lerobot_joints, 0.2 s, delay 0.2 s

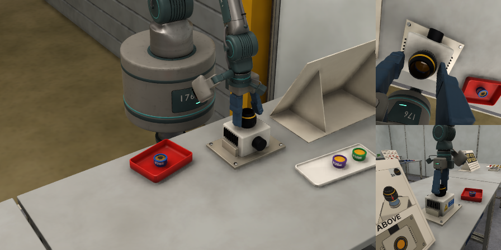R joints 3 29 121 1 29 168, 485 -22 111, 0 0 -100, 15 -99 0, 70. Torso joints 255. Base. Camera 1739 -908 1082, -73 42 -54, 50 86 -1
{"j1.pos": 2.9, "j2.pos": 29.2, "j3.pos": 121.2, "j4.pos": 0.5, "j5.pos": 29.4, "j6.pos": 167.9, "grip.pos": 78, "t1.pos": 255.0, "forward.pos": 0.0, "left.pos": 0.0, "turn_left.pos": 0.0}

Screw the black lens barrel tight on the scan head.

{"j1.pos": 2.9, "j2.pos": 29.5, "j3.pos": 120.7, "j4.pos": 0.1, "j5.pos": 29.6, "j6.pos": 164.9, "grip.pos": 76, "t1.pos": 255.0, "forward.pos": 0.0, "left.pos": 0.0, "turn_left.pos": 0.0}
